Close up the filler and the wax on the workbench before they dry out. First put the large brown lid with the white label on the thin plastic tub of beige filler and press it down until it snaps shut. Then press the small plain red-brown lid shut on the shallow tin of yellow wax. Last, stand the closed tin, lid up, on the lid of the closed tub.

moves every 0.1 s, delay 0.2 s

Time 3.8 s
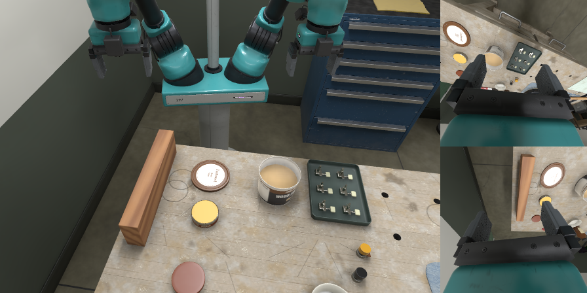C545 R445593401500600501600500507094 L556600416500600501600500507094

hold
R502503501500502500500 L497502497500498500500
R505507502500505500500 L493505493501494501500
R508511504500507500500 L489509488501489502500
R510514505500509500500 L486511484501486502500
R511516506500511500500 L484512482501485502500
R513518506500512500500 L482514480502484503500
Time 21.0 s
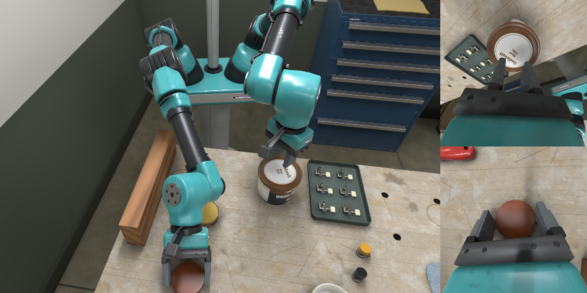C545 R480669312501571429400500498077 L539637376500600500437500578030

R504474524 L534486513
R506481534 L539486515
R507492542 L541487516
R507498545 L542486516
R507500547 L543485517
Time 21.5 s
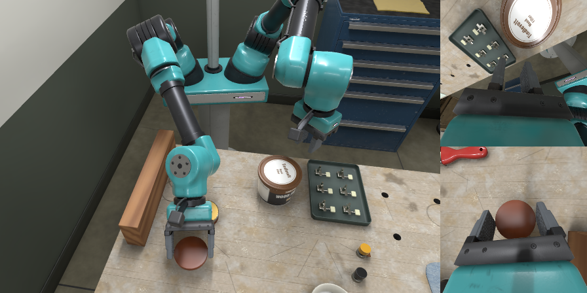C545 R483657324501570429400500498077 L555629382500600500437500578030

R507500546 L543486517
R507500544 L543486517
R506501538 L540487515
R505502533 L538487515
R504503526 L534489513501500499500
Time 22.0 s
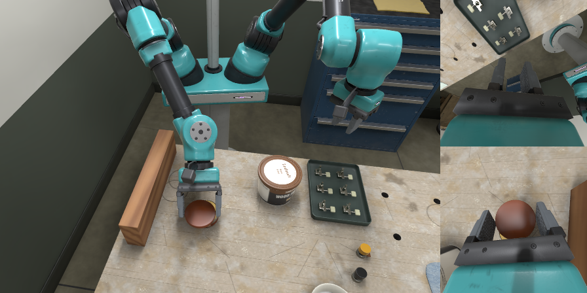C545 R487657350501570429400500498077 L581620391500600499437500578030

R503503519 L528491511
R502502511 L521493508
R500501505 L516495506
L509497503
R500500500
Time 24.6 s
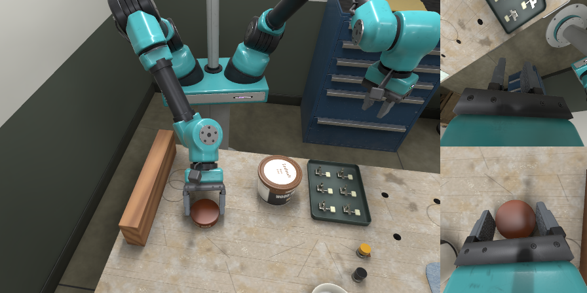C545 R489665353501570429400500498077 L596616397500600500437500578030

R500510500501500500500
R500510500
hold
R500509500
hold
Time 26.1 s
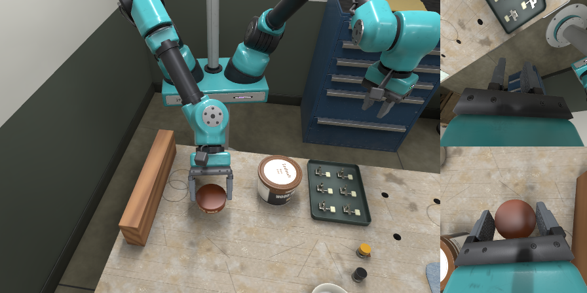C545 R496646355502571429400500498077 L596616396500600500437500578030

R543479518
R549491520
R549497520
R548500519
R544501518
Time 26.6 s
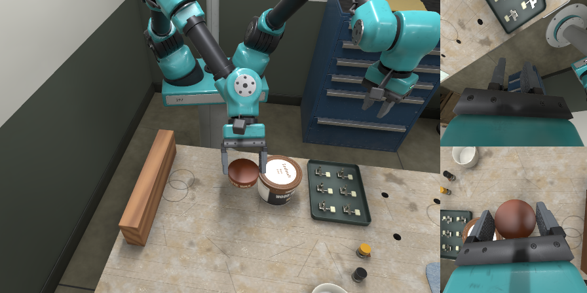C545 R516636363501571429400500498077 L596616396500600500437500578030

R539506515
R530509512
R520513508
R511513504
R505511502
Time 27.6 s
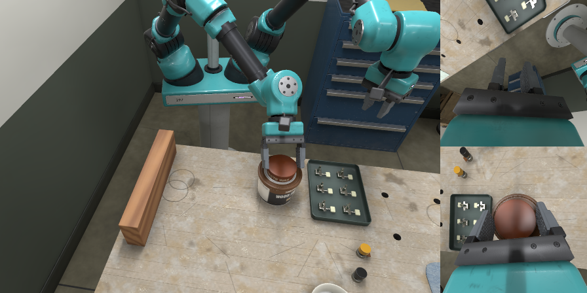C545 R539643371501571429400500498077 L596616396500600500437500578030

hold
hold
hold
R500497504
R499491510
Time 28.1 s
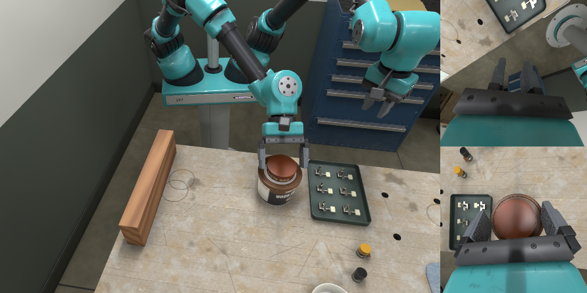C545 R539643371501570429400500498094 L596616396500600500437500578030

R498483516
R495477521
R487474524
R477473524
R470474521
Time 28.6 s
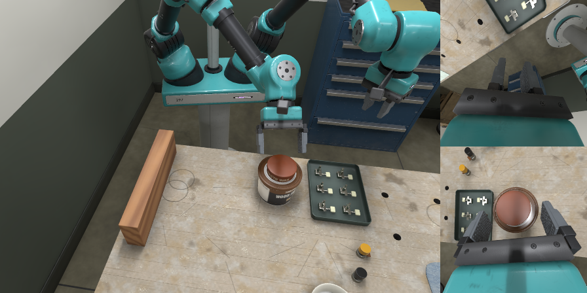C545 R537635379501570429400500498094 L596616396500600500437500578030

R468477517
R469481513
R473485510
R477488508
R483491506
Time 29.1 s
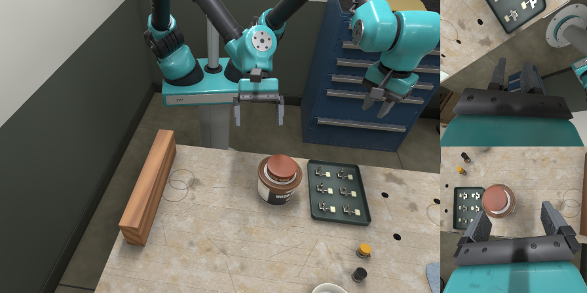C545 R520621390502570429400500498094 L596616397500600500437500578030

R489494504
hold
hold
hold
R500500500
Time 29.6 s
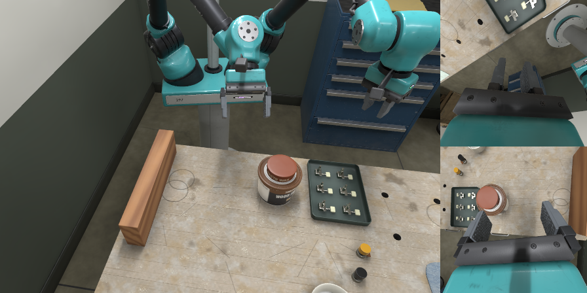C545 R515619392501571429400500498094 L596616396500600500437500578030

hold
hold
hold
hold
hold
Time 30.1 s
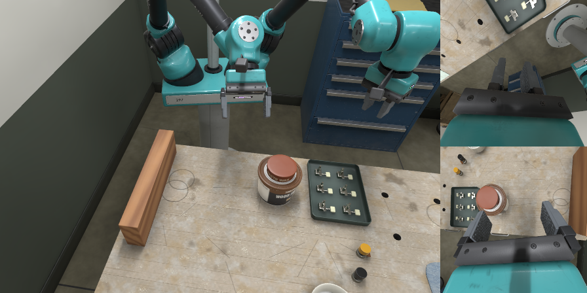C545 R515619392501571429400500498094 L596616396500600500437500578030

hold
hold
hold
hold
hold
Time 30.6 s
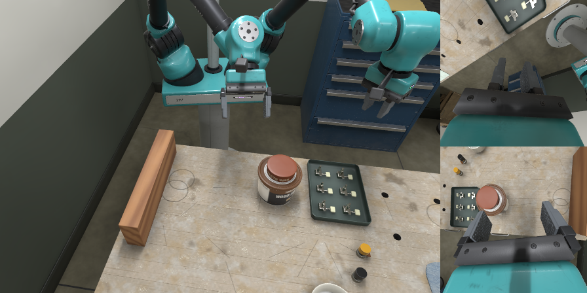C545 R515619392501571429400500498094 L596616396500600500437500578030

done
